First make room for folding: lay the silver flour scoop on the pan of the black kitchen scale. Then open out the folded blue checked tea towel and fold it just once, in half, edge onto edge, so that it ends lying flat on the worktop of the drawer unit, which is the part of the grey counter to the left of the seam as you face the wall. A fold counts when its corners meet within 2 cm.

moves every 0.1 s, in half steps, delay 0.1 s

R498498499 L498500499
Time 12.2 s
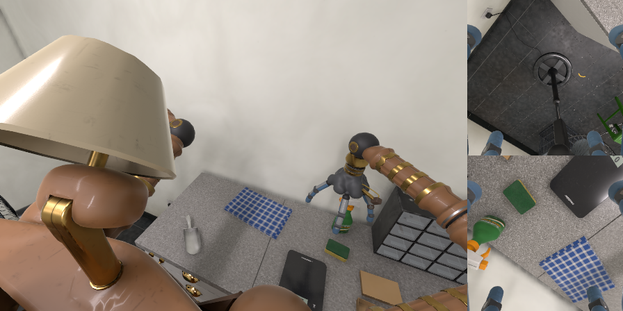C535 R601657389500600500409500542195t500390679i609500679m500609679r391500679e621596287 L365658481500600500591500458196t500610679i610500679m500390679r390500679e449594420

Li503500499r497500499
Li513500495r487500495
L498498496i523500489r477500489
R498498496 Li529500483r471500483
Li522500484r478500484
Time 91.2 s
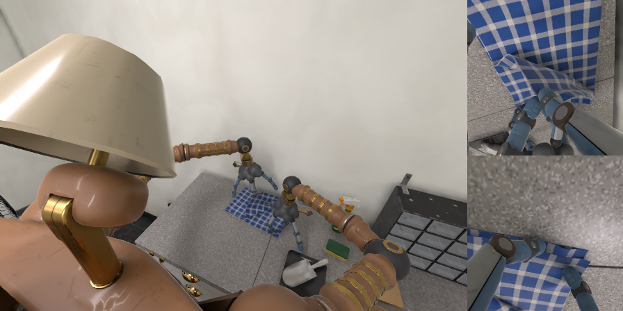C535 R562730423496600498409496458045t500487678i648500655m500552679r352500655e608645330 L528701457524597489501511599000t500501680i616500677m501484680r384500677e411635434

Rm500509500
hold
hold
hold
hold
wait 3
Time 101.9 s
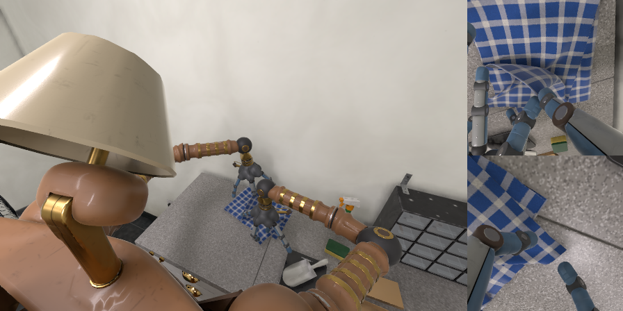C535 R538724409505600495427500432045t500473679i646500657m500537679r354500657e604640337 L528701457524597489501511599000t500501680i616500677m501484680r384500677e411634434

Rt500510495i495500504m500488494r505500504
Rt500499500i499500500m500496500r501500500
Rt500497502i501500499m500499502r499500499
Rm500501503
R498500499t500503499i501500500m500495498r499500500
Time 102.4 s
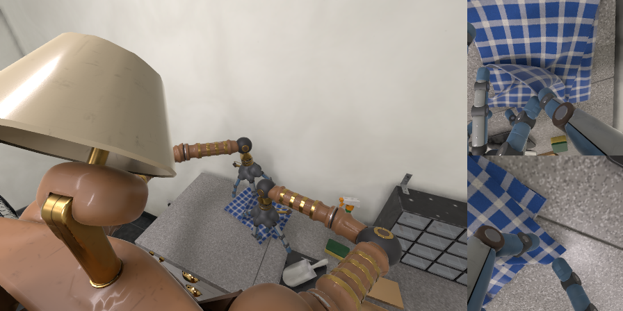C535 R538724409505600495427500432033t500475678i644500658m500528678r356500658e604640337 L528701457524597489501511599000t500501680i616500677m501484680r384500677e411634434

R496508500t500499500i501500500m500498500r499500500
R491516499
R493520500
R496518500
R497516498
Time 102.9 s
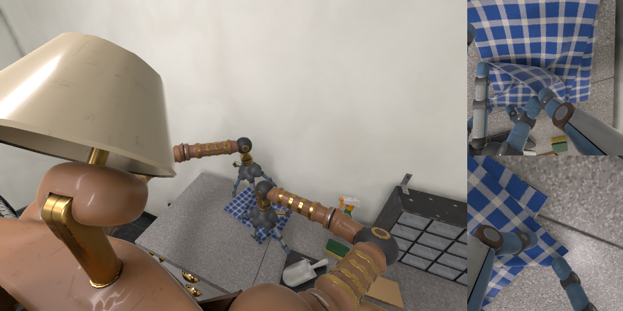C535 R537727409505600495427500432034t500473679i645500659m500527679r355500659e603641337 L528701457524597489501511599000t500501680i616500677m501484680r384500677e411634434

R498512496
hold
R499502497
hold
hold
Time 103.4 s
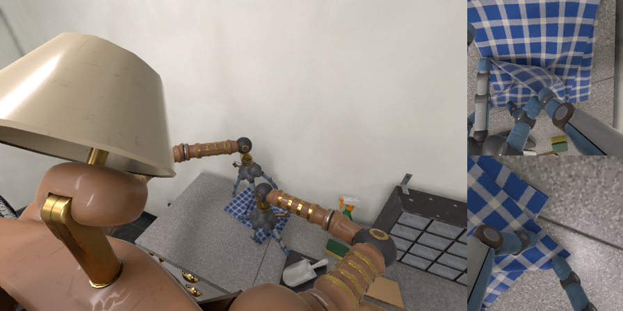C535 R536730409505600495427500432033t500473679i644500659m500526679r355500659e603643338 L528701457524597489501511599000t500501680i616500677m501484680r384500677e411634434

hold
Rm500501500
hold
hold
Rm500501501
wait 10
Rt500499501
hold
hold
hold
hold
hold
hold
Rm499502501
Rt500498500
hold
Rt500504500m500497500
R502502501m500495500
R503502502t500505500
R503502502t500505500m500495500
R503502502t500504500m500496500
R503500502t500504500m500496500
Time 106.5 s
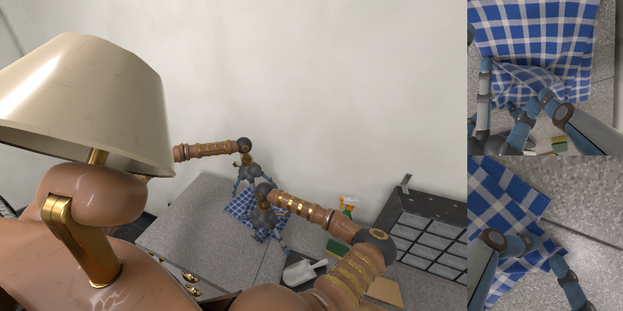C535 R537730410505600495427500432022t500479679i644500659m500521678r355500659e603643338 L528701457524597489501511599000t500501680i616500677m501484680r384500677e411634434

R503500502t500504500m500496500
R503500502t500504500m500496500
R504498500t500504500m500496500
Rt500504500m500496500
Rt500504500m500496500
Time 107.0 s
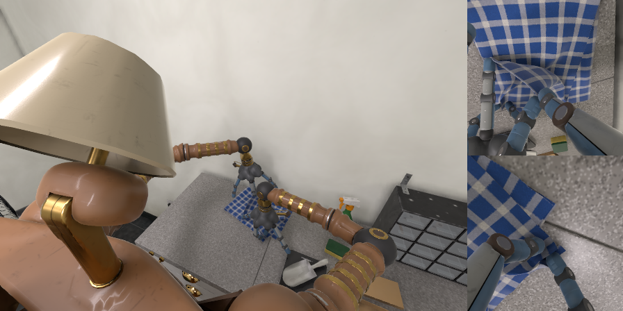C535 R538730411505600495427500432009t500486678i644500659m500515679r355500659e603642338 L528701458524597489501511599000t500501680i616500677m501484680r384500677e411634434

Rt500504500m500496500
Rt500504500m500496500
R498500499t500505500m500495500
Rt500505500m500494501
Rt500506497i501500499m500492496r499500499
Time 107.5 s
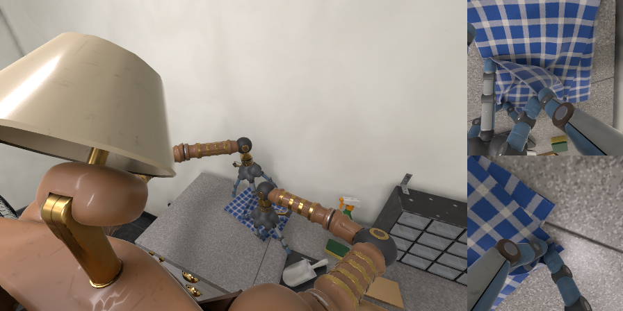C535 R538730411505600495427500432001t500491680i644500659m500511680r355500659e603642338 L528701457524597489501511599000t500501680i616500677m501484680r384500677e411634434

Rt500518489i498500501m500476485r502500501
Rt500529481i495500504m500464472r505500504
Rt500531479i492500506m500459468r508500506
Ri494500505r506500505
Ri496500503r504500503
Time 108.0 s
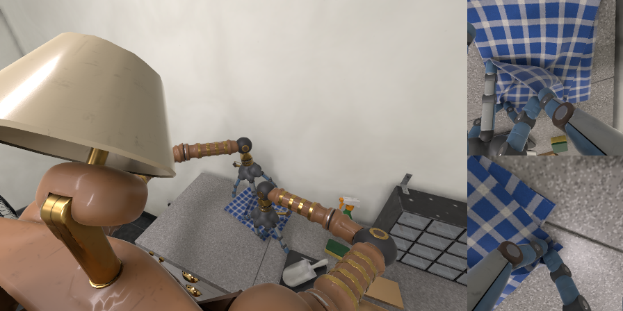C535 R538729411505600495427500432000t500491681i635500667m500510680r365500666e603642338 L528701457524597489501511599000t500501680i616500677m501484680r384500677e411634434

Ri498500501r502500501
Rr503500502
Ri498500501r503500502
Ri495500503r505500503
Ri494500503r504500503
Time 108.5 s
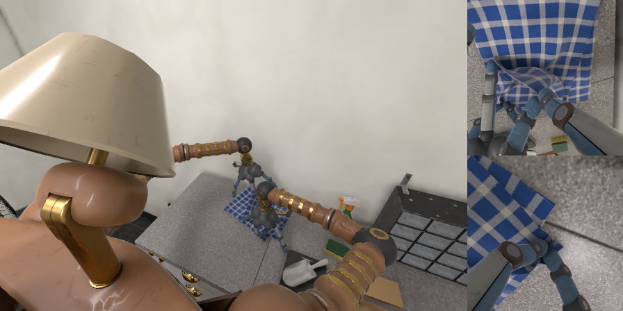C535 R538729411505600495427500432000t500491681i629500671m500509680r369500670e603642338 L528701457524597489501511599000t500501680i616500677m501484680r384500677e411634434

Ri495500503r504500502
Ri496500502
Ri496500502
Rr506500503
Ri497500501r507500504
Ri497500501r507500504
Ri497500501r507500504
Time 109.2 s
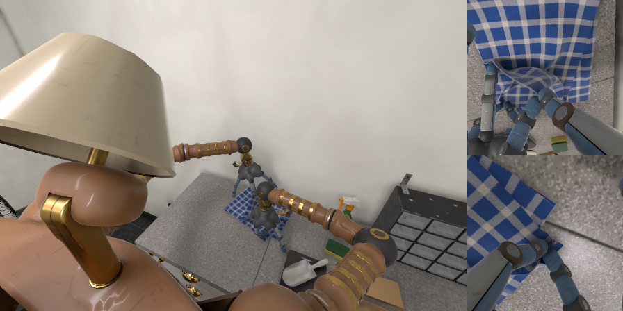C535 R538729411505600495427500432000t500491681i619500676m500509680r374500672e603642337 L528701457524597489501511599000t500501680i616500677m501484680r384500677e411634434

Ri497500501
hold
hold
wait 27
R502484501498496499500 L488490504497496501500
R502464504498490499500 L476480509497492501500
